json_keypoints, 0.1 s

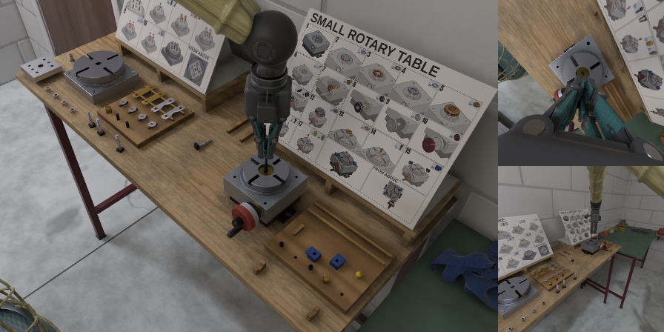R 702 -546 1042, 0 0 -100, 58 -82 0, 4. Base. Camera 181 -946 1650, 53 45 -71, 65 -76 0
{"arm": {"points": [702.0, -545.6, 1162.2, 695.3, -536.0, 1042.2, 709.1, -555.6, 1042.3]}, "base": [0.0, 0.0, 0.000]}

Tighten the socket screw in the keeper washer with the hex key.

{"arm": {"points": [700.9, -546.1, 1160.8, 695.6, -537.1, 1040.8, 705.8, -554.3, 1040.8]}}
